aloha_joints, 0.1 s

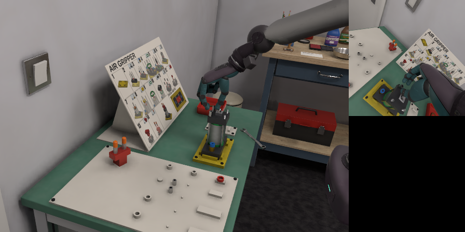R joints 31 7 24 111 15 28 -29, 513 -21 167, -2 -1 -100, 99 16 -2, 14, tips 15 32 125, 23 61 125, 6 62 126, -10 40 66, -21 39 59. Torso joints 634. Base. Camera 344 881 588, 27 -85 -46, -94 -33 6
[0.536, 0.128, 0.412, 1.942, 0.265, 0.493, -0.506, 0.15, 0.015, 0.032, 0.125, 0.023, 0.061, 0.125, 0.006, 0.062, 0.126, -0.010, 0.040, 0.066, -0.021, 0.039, 0.059, 0.634, 0.000, 0.000, 0.000]

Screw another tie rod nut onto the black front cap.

[0.717, 0.227, 0.524, 1.846, 0.540, 0.711, -1.159, 0.15, 0.015, 0.032, 0.125, 0.023, 0.061, 0.125, 0.006, 0.062, 0.126, -0.010, 0.040, 0.066, -0.021, 0.040, 0.059, 0.634, 0.000, 0.000, 0.000]
